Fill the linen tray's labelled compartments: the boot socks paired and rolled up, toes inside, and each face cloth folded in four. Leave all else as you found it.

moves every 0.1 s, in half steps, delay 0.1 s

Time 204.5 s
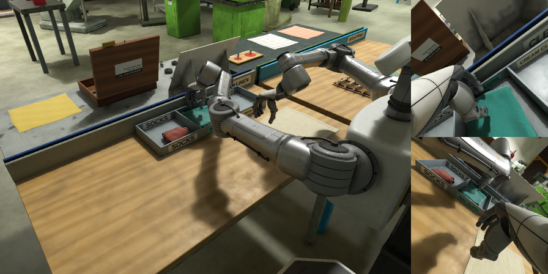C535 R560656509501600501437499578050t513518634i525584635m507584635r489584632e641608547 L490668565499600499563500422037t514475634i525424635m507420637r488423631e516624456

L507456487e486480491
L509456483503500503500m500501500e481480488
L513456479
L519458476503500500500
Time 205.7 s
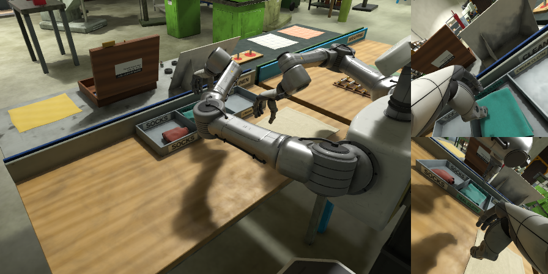C535 R560656508501600501437499578050t513518634i525584635m507584635r489584632e641609547 L497650556495600504562506422036t514475634i525424635m506423635r488423631e504618446

B500497500
B499490500
B497478500
B495466500
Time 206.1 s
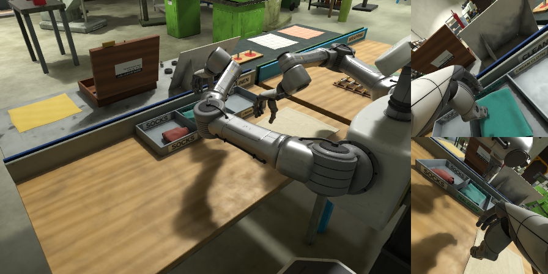C535 R561656509501600501437499578050t513518634i525584635m507584635r489584632e642608548 L498650557495600504562506422036t514475634i525424635m506423635r488423631e505618448

B494456500
B493447500
B492440500
B491435500
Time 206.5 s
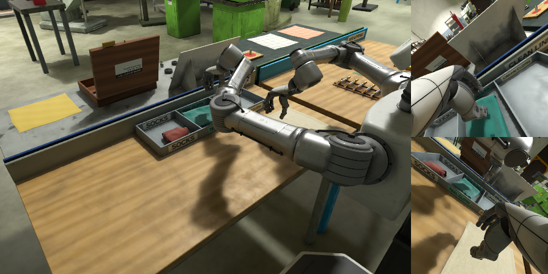C535 R576656518501600501437499578050t513518634i525584635m507584635r489584632e657608557 L513649566495600504562506422036t514475634i525424635m506423635r488423631e520618457

B491432500
B491431500
B491432500
B491435500
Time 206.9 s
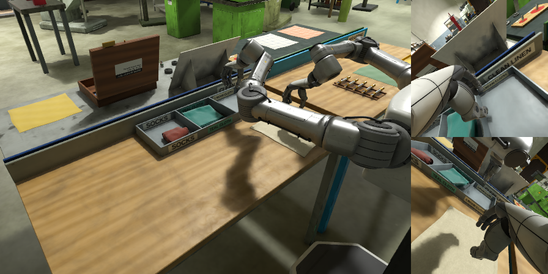C535 R599656534501600501437499578050t513518634i525584635m507584635r489584632e680608572 L536650581495600504562506422036t514475634i525424635m506423635r488423631e543618472

B492441500
B493450500
B495459500
B496470500
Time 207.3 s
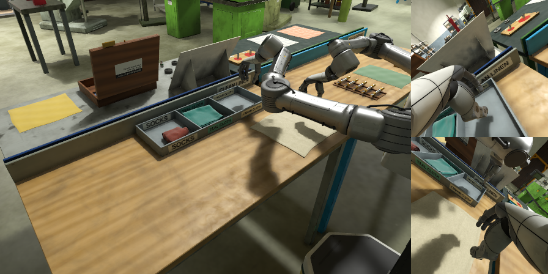C535 R621656547500600501437499578050t513518634i525584635m507584635r489584632e701609585 L558650595494600503562506422036t514475634i525424635m506423635r488423631e564618485

B497481500
hold
hold
hold
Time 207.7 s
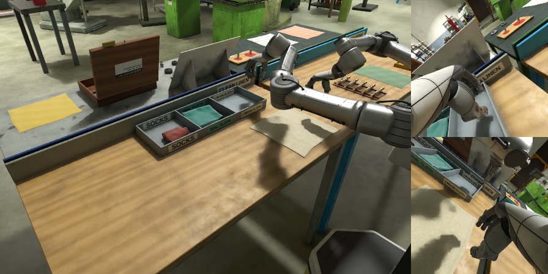C535 R628656552500600501437499578050t513518634i525584635m507584635r489584632e708609590 L565650600495600503562506422036t514475634i525424635m506423635r488423631e571618489

hold
hold
hold
hold
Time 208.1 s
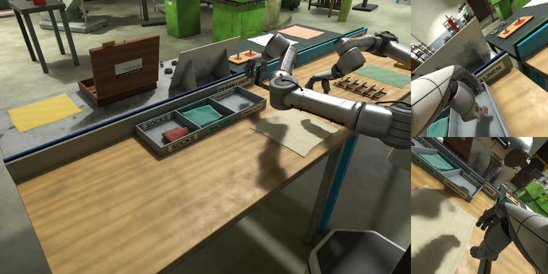C535 R627656552501600501437499578050t513518634i525584635m507584635r489584632e708609590 L564650599495600504562506422036t514475634i525424635m506423635r488423631e571618490

hold
R499500496 L501498477t500501500i500498500m500499500r500499500
R499500496 L500498459t499505500i500495500m500495500r500495500
R496502496 L499496443t499507500i500493500m500493500r500493500
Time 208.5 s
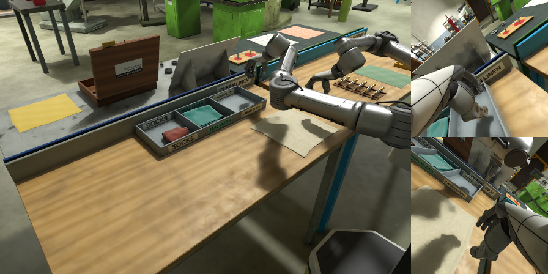C535 R627656552501600501437499578050t513518634i525584635m507584635r489584632e708609590 L565650598495600504562506422036t514476634i525423635m506423635r488422631e570619489

R496502496 L499496441
R496502496 L500500436499498499500
R497502497 L502502435
R496504496 L503504431
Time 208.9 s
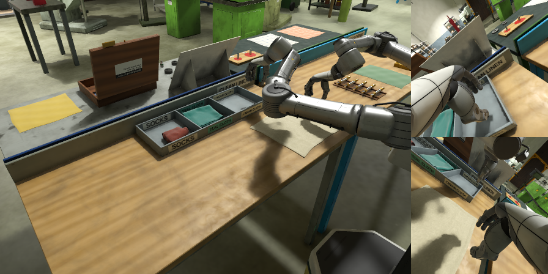C535 R627656551501600501437499578050t513518634i525584635m507584635r489584632e707609590 L564649587495600504563507422049t513482634i525416635m506416635r488416631e563622479

R496506496 L505504427497500497500e466508447
R496508496 L504504422
R496508496500498500500 L504504419496498498500
R494508497 L505504421
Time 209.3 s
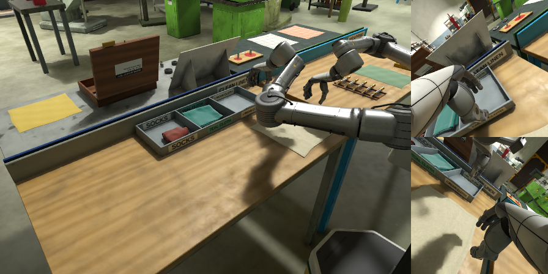C535 R626658551501600501437499578050t513518634i525584635m507584635r489584632e706610590 L565651572495600504563506423050t513482634i525416635m506416635r488416631e555624468

R496508498 L506504422
R497510497 L506506422497500497500
R497510497 L506508422497498497500
R496512496 L509510425
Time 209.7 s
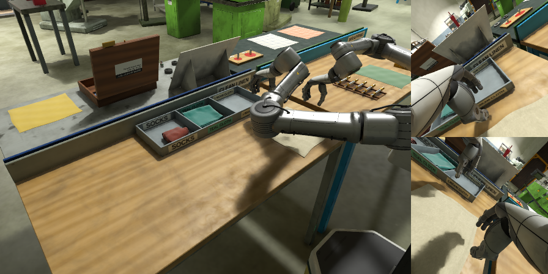C535 R624660551501600501436500577050t513518634i525584635m507584635r489584632e706611590 L566652557496600503564505423050t513482634i525416635m506416635r488416631e550627456

R496512496 L512508428e484502449
R497514497 L515508431496500498500
R499512499 L516510433
R499514499 L517516434
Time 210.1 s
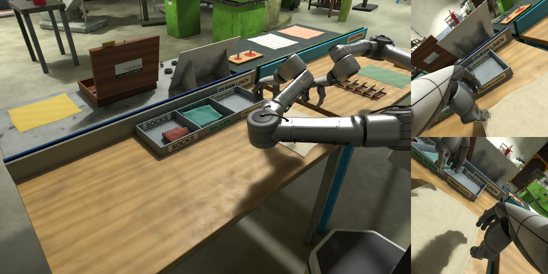C535 R623663550501600501437500577050t513518634i525584635m507584635r489584632e704613589 L568654542496600502565504424050t513482634i525416635m506416635r488416631e546628444

R499514499500498500500 L517520437499498499500
R500514497 L519526438
R501514499 L520530440
R501514499 L521532444
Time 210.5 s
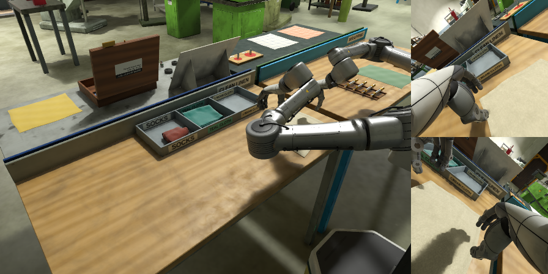C535 R623666550501600501436500577050t513518634i525584635m507584635r489584632e704615589 L571658529497600502565503424050t513482634i525416635m506416635r488416631e544631434

R501516499 L520530451
R501514499 L518532458
R501514499 L517532465e501514472
R501512499 L516528474
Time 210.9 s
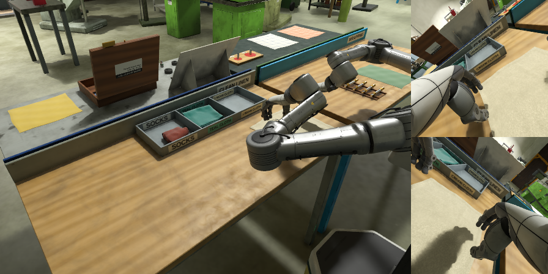C535 R623670550501600501436500577050t513518634i525584635m507584635r489584632e704617589 L575665519497600502565503424050t513482634i525416635m506416635r488416631e544635426

R503512500 L515524481
R504514499 L512522489
R503516497 L512522492
R501514499 L510520493
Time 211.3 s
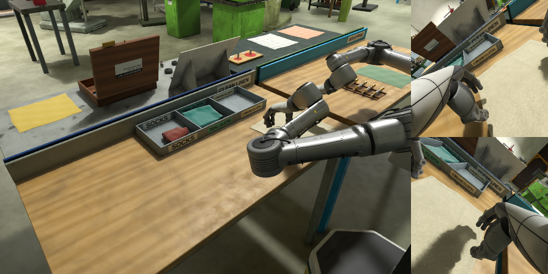C535 R623672550501600501436500577050t513518634i525584635m507584635r489584632e704619589 L577671515497600501565503424050t513482634i525416635m506416635r488416631e545638422

R500512500 L507518493
R500512500 L504514496
R501510499 L504514496
hold
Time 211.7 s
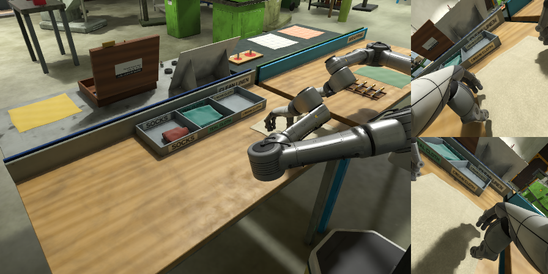C535 R623676550501600501436500577050t513518634i525584635m507584635r489584632e704621589 L579675513497600501565503424050t513482634i525416635m506416635r488416631e546641421

hold
hold
R501500499
L503498500
L504498502
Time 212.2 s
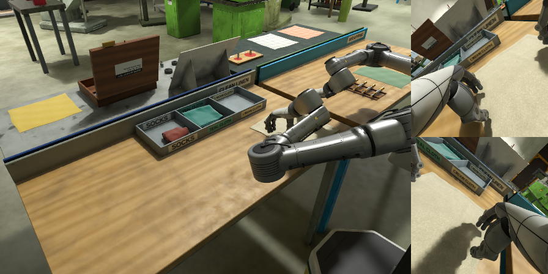C535 R623676550501600501436500577050t513518634i525584635m507584635r489584632e704621589 L579676513497600501565503424050t513482634i525416635m506416635r488416631e546642421

hold
hold
hold
R501500499 L501502499
R503504500 L501506499
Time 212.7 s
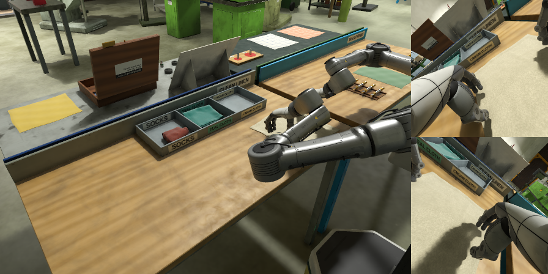C535 R622677550501600501436500577050t513518634i525584635m507584635r489584632e704621589 L579676513497600501565503424050t513482634i525416635m506416635r488416631e546642421

R504508499 L501508499
R504512499 L501510499
R503514497 L501512499
R501514499 L503512500
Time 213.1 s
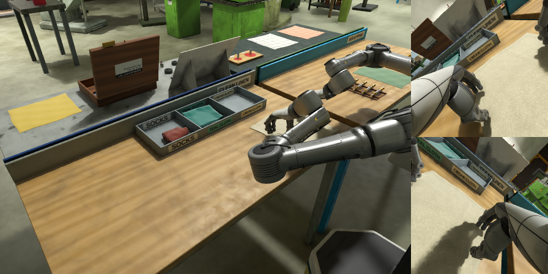C535 R623678550501600501436500577050t513518634i525584635m507584635r489584632e704622589 L579678513497600501565502424050t513482634i525416635m506416635r488416631e546643421

R501512499 L503512500
R500510500 L501512499
R500508500 L501510499
R503506500 L501508499
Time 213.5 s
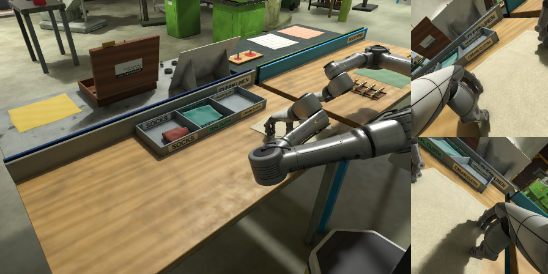C535 R623681550501600501436500577050t513518634i525584635m507584635r489584632e704624589 L579681513497600501565502424050t513482634i525416635m506416635r488416631e547645420

R503504500
hold
hold
Rt501504500i500497500m500497500r500496500 Lt501496500i500503500m500503500r500503500
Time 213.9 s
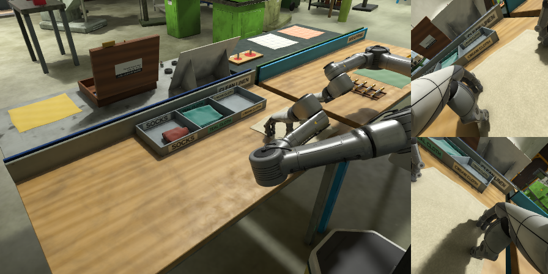C535 R623682550501600501436500577050t513518634i525584635m507584635r489584632e704624589 L579681513497600501565503424050t513482634i525416635m506416635r488416631e547645420

Rt501505500i500495500m500496500r500494500 Lt501495500i500504500m500505500r500505500
Rm500496500
Rt501505500i500496500m500496500r500494500 Li500504500m500505500r500505500
Ri500496500m500496500r500494500 Lt501496500i500504500m500505500r500505500
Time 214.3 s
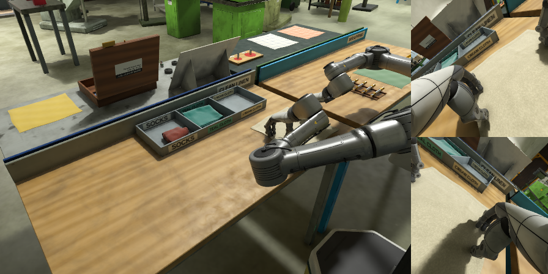C535 R623682550501600501436500577043t514520634i525580635m507580635r489579632e704624589 L579681513497600501565503424044t514480634i525419635m506420635r488420631e547645420

Rt501504500i500496500m500496500r500494500 Li500504500r500505500
Rt501505500i500496500m500496500r500494500 Lt501496500i500504500m500504500r500505500
Ri500495500m500496500r500494500 Lt501495500i500504500m500504500r500505500
Rt501505500m500496500r500494500 Li500504500m500504500r500505500
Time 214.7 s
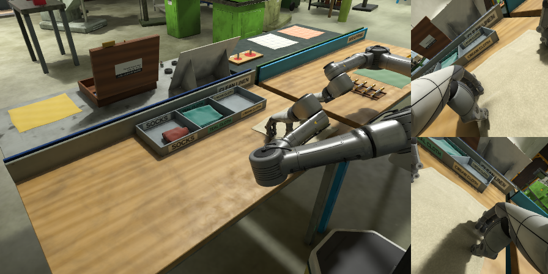C535 R623682550501600501436500577036t514523634i525575635m507575635r489571632e704624589 L579681513497600501565503424039t514479634i525424635m506425635r488427631e547645420

Rt501505500i500495500m500496501r500494500 Lt501495500i500504500m500504500r500505500
Rt501506500i500495500m500496501r500494499 Lt501495500i500504500m500504500r500505500
Rt501506500i500495500m500496500r500494499 Lt501494500i500504500m500504500r500505500
Rt501506500i500495500m500495500r500494500 Lt501494500i500504500m500504500r500505500
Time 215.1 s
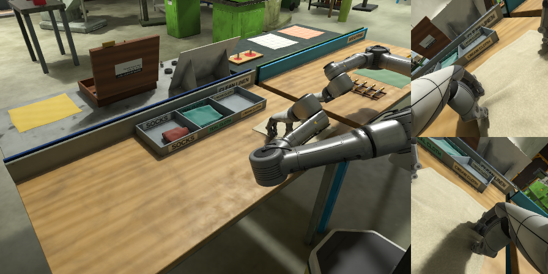C535 R623682550501600501436500577027t515527634i525570635m507570635r489563631e704624589 L579681513497600501565502424031t514477634i525429635m507430635r488433631e547645420

Rt501506500i500495500m500495500 Lt501494500i500504500m500504500r500505500
Rt501506500i500494500m500495500r500495500 Lt501493500i500504500m500504500r500505500
Rt501507500i500494500m500495500r500494500 Lt501493500i500504500m500505500r500505500
Rt501507500i500494500m500495500r500494500 Lt501492500i500504500m500505500r500505500
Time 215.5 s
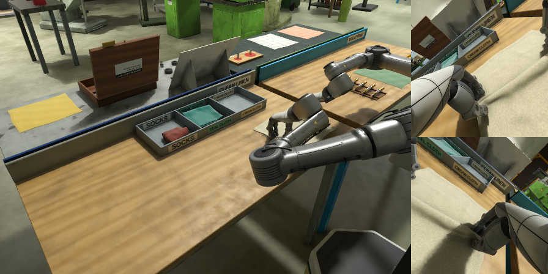C535 R623682550501600501436500577016t515532635i525563636m507564635r489557632e704624589 L579681513498600501565502424022t515473635i525433635m507435635r488440631e547645420

Rt501507500i500494500m500495500 Lt501492499i500504500m500505500r500505500
Rt501507499i500494499m500495500 Lt501492499i500504500m500505500r500505500
Rt501508499i499493499m500495500 Lt501492499i500504500m500505500r500505500
Rt501504499i499494499m500495500 Lt501494500i500505500m500505500
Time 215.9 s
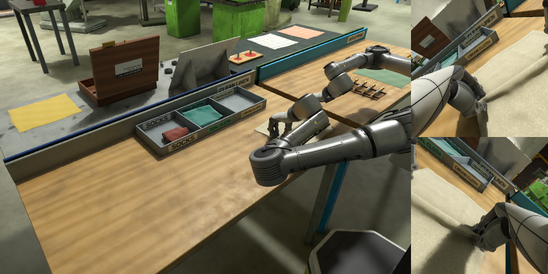C535 R623682550501600501436500577004t516537635i526557636m507558636r489552632e704624589 L579681513497600501565503424010t516466634i525438635m507440635r488446632e547645420

Rt501503499m500494500 Lt501495500i500505500m500505500
Rt501506499i499497499m500498499 Lt500498500i500505500m500506500
Rt502515496i498494498m499497498 Li500506499m500502499
R503504497t503523493i498490496m499495497 L501506499i500506499
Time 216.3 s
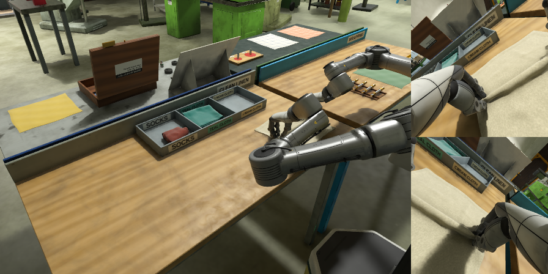C535 R622681550501600501436500577003t516536635i525554636m507556636r489552632e704624589 L579681514497600501565503424005t516465635i525443636m507444637r488448632e547645420

R501502499t503526491i497488495m499493497 L503504497t501491498i499503499m499504498
R501500499t503525491 Lt502484495i498506497m499507498
Rt503525491 L501502499t503477492i497510495m499509496
R503498500t503525491i497487495m500493496 L501500499t503476492i498511495
